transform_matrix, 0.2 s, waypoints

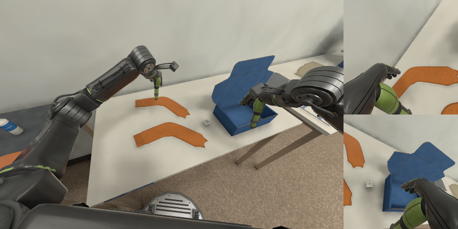R 432 -264 1020, 0 0 -100, 100 0 0, 96, tips 15 -12 123, 21 106 124, 4 106 125, -13 107 122, -28 104 102. L 578 118 1000, 0 0 -100, -100 0 0, 96, tips 15 12 123, 21 -106 124, 4 -106 125, -13 -107 122, -28 -104 102. Base. Head 5 48. Camera 101 6 1355, 66 6 -75, 9 -100 0
right matrix: 0.000 1.000 -0.002 0.432 1.000 0.000 0.001 -0.264 0.001 -0.002 -1.000 1.020; gripper: 0.096; thumb: 0.015 -0.012 0.123; index: 0.021 0.106 0.124; middle: 0.004 0.106 0.125; ring: -0.013 0.107 0.122; little: -0.028 0.104 0.102
left matrix: 0.000 -1.000 -0.001 0.578 -1.000 0.000 0.002 0.118 -0.002 0.001 -1.000 1.000; gripper: 0.096; thumb: 0.015 0.012 0.123; index: 0.021 -0.106 0.124; middle: 0.004 -0.106 0.125; ring: -0.013 -0.107 0.122; little: -0.028 -0.104 0.102
base: 0.000 0.000 0.000
head: 0.088 0.839

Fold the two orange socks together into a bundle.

right matrix: 0.000 1.000 -0.001 0.434 1.000 0.000 0.001 -0.229 0.001 -0.001 -1.000 1.015; gripper: 0.078; thumb: 0.015 0.001 0.124; index: 0.021 0.090 0.126; middle: 0.004 0.093 0.125; ring: -0.013 0.093 0.122; little: -0.028 0.095 0.107
left matrix: 0.000 -1.000 -0.001 0.589 -1.000 0.000 0.001 0.138 -0.001 0.001 -1.000 0.999; gripper: 0.078; thumb: 0.015 -0.001 0.124; index: 0.021 -0.090 0.126; middle: 0.004 -0.093 0.125; ring: -0.013 -0.094 0.122; little: -0.028 -0.095 0.107
head: 0.099 0.837
